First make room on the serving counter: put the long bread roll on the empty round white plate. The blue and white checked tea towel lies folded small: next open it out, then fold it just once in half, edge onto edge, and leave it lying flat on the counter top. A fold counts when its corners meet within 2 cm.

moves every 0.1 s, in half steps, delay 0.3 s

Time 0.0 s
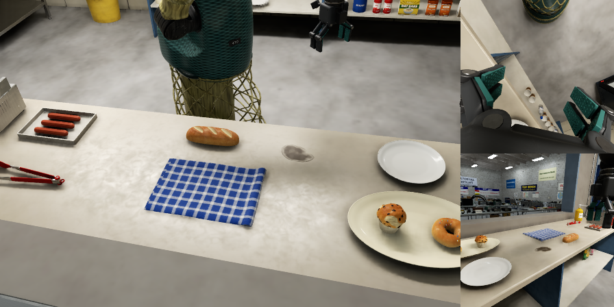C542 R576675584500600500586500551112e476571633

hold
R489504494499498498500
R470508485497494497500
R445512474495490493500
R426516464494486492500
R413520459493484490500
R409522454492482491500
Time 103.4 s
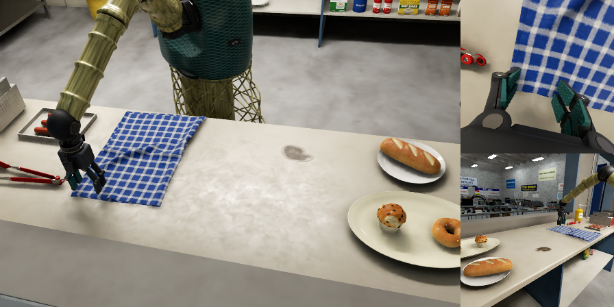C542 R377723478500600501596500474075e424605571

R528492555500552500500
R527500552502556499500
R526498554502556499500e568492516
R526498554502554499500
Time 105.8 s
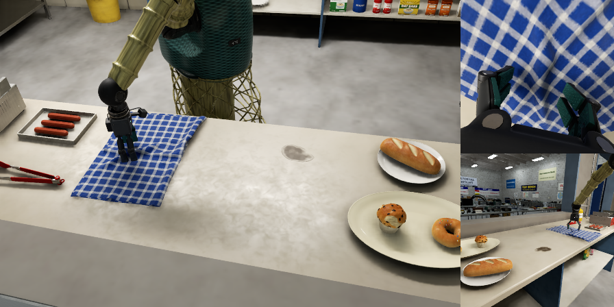C542 R401729518499600501515501401090e465596586

R503510497500500500511
R501512493
R501514493502500499516
R501514493
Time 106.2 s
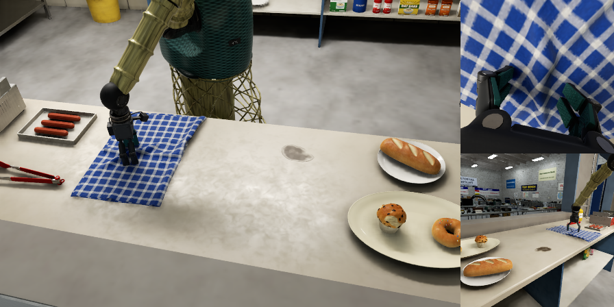C542 R401731518499600501515501401091e464597585

R501506493e503510492
R501504491500500500497e505512491
R498506486
R495506483
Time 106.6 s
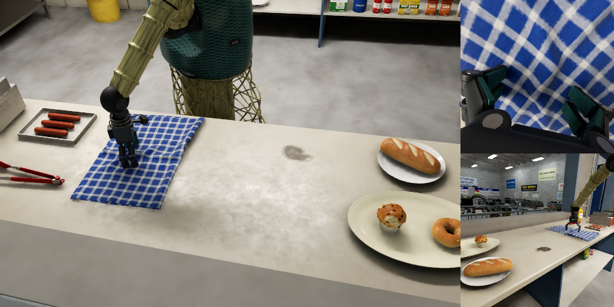C542 R401733516500600501515501401108e464599584

R494506481500500500490
R495506483
R496510486500500500506
R498512490
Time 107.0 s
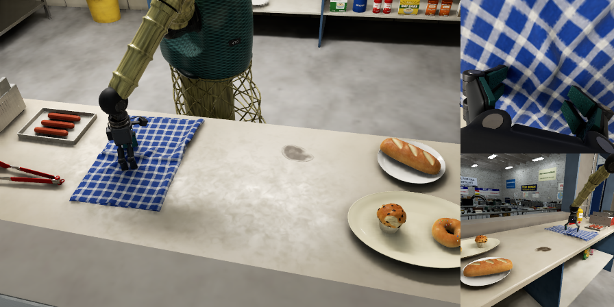C542 R400732513500600501515501401100e464601582

hold
R500506500500500500497
hold
R500506500500500500490
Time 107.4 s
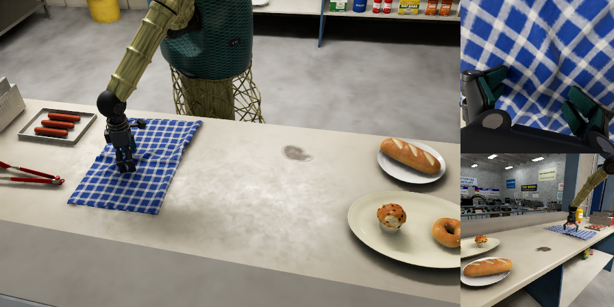C542 R400733511500600501515501401108e463602581

hold
R501510502500500500506
hold
hold
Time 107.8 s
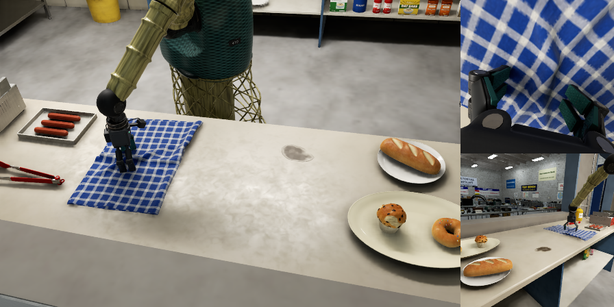C542 R400732511500600501515501401099e463602581

R501504502502500499497
hold
R501506502500500500490
hold
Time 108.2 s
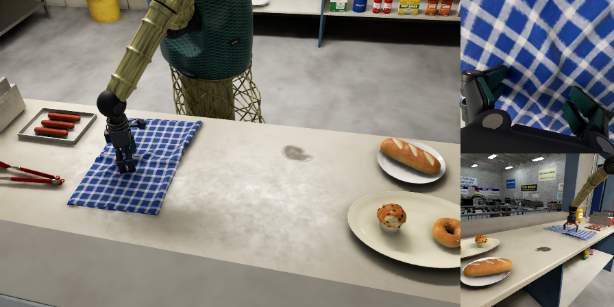C542 R400733511500600501515501401107e463602581

R501512502502500499506
hold
R500510500
R500496500501500502490
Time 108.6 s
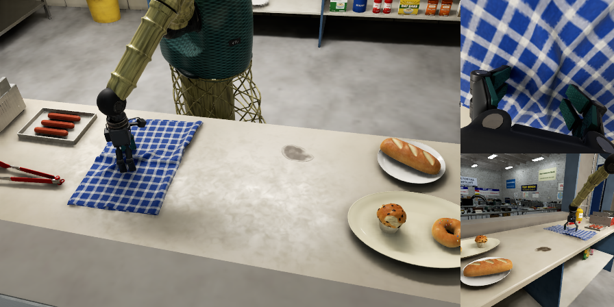C542 R400732511500600500515500401100e463601581

R501486502
R501474502
R501466502
R500458500
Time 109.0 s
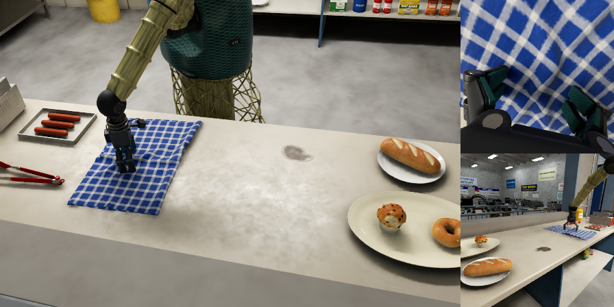C542 R400731511499600501515501401098e464601582

R501452502
R511436510e518476531
R523422518500500500503e531468546
R539418531e541464559
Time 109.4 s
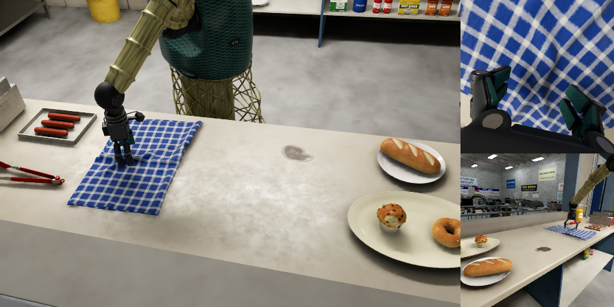C542 R400723511499600501515501401099e465597586

R550424541500500500504e547466569
R557430545e551468572
R559434546e551472574
R560432548e550474576
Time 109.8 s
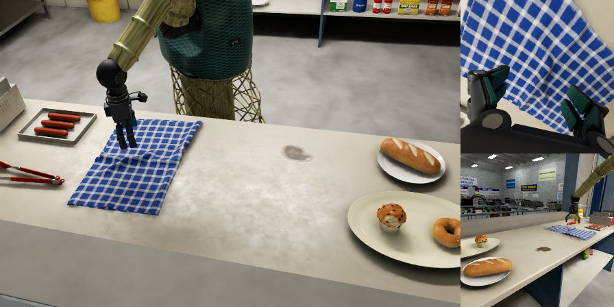C542 R407706517499600500515500401104e473590598

R560432548501500497504e549478579
R560434548e527468584
R559434546500500500500e489446596
R555436546e460434600
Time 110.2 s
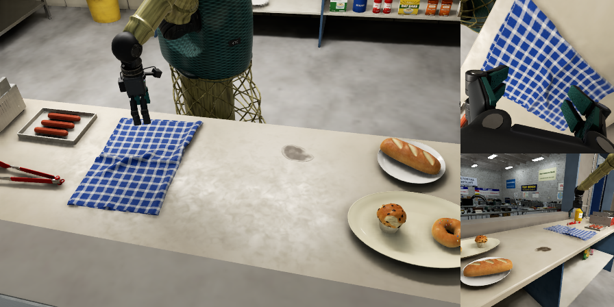C542 R420691527500600500515500401108e485584616

R549440542e452442590
R539456531e468464566
R528472520e477478543
R515486509e485486520
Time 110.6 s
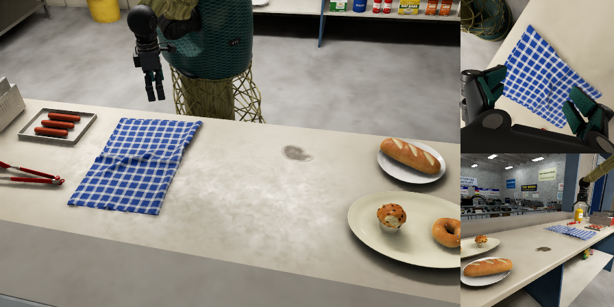C542 R433676538499600499515499401108e480572637

hold
R500500500
hold
hold
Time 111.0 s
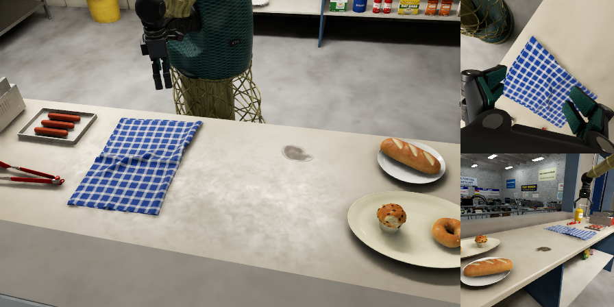C542 R436673540500600500515500401108e477569643

hold
R483514492500504500500
R464530483500508500491
R445546474499510498500
R429556467499512498485
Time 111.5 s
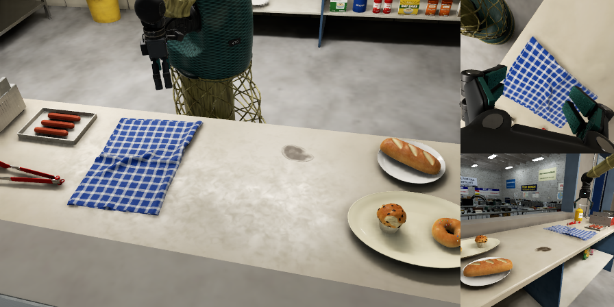C542 R435674540500600500515500401108e476569641

R422562466500514500500
R420564465500514500493
R421564464500514500500
R419564463500516500492
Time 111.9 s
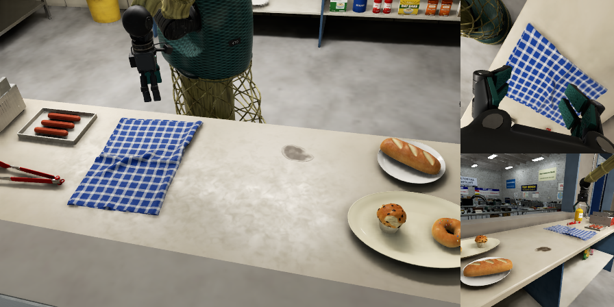C542 R422685534501600500507500400091e468571626

R419564463500516500500
R421564462498514501493
R420564465498514501500
R422564466500514500495
